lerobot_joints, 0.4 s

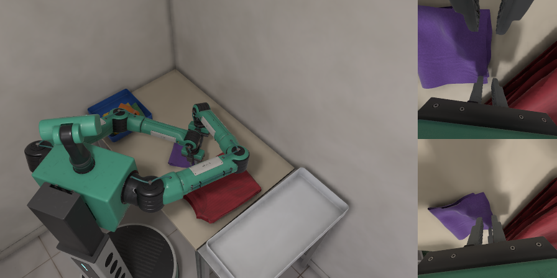R joints 79 41 -90 89 -84 96 47, 572 -243 75, -33 -1 -94, 3 -100 0, 18. L joints 74 -17 -94 69 -105 85 -95, 473 -256 31, 0 0 -100, -4 -100 0, 18. Torso joints 641. Base. Camera -449 -680 1543, 58 21 -79, 34 -94 0
{"right_j1.pos": 79.3, "right_j2.pos": 41.5, "right_j3.pos": -89.9, "right_j4.pos": 89.4, "right_j5.pos": -84.3, "right_j6.pos": 96.2, "right_j7.pos": 46.5, "right_grip.pos": 16, "left_j1.pos": 74.2, "left_j2.pos": -17.1, "left_j3.pos": -94.0, "left_j4.pos": 69.2, "left_j5.pos": -104.6, "left_j6.pos": 85.2, "left_j7.pos": -94.8, "left_grip.pos": 16, "t1.pos": 640.9, "forward.pos": 0.0, "left.pos": 0.0, "turn_left.pos": 0.0}

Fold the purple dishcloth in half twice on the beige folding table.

{"right_j1.pos": 79.3, "right_j2.pos": 41.4, "right_j3.pos": -89.9, "right_j4.pos": 89.4, "right_j5.pos": -84.3, "right_j6.pos": 96.2, "right_j7.pos": 46.6, "right_grip.pos": 16, "left_j1.pos": 75.3, "left_j2.pos": -17.6, "left_j3.pos": -93.2, "left_j4.pos": 68.5, "left_j5.pos": -103.8, "left_j6.pos": 86.0, "left_j7.pos": -95.2, "left_grip.pos": 16, "t1.pos": 640.9, "forward.pos": 0.0, "left.pos": 0.0, "turn_left.pos": 0.0}
